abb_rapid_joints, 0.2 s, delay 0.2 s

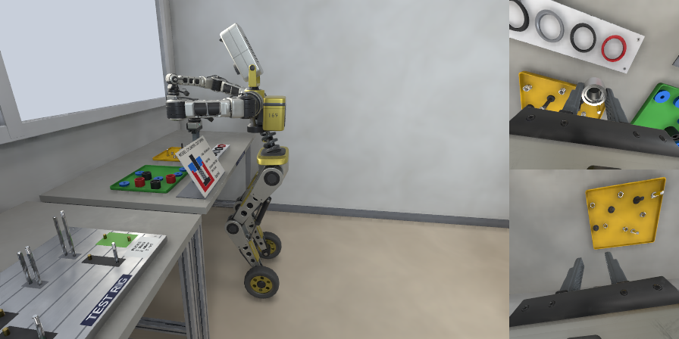R joints 106 20 -96 68 -76 95 -136, 530 -102 213, 0 0 -100, -9 100 0, 40. L joints 90 30 -92 118 -91 88 -89, 351 68 92, 0 0 -100, -6 100 0, 38. Torso joints 377. Base. Camera -151 1414 449, 12 -93 -34, -99 -13 0
T_ROB_R: MoveAbsJ [106.4,19.6,-95.9,68.4,-75.8,95.5,-136.3], vmax, fine, tool0;
T_ROB_R: g_MoveTo 40.0;
T_ROB_L: MoveAbsJ [90.1,30.0,-92.2,117.6,-91.2,88.1,-89.0], vmax, fine, tool0;
T_ROB_L: g_MoveTo 38.5;
Set_torso [377.1];
Set_base [0.0,0.0,0.0];

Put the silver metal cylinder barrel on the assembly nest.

T_ROB_L: MoveAbsJ [89.7,15.2,-91.7,116.6,-91.3,88.6,-77.6], vmax, fine, tool0;
T_ROB_L: g_MoveTo 32.5;
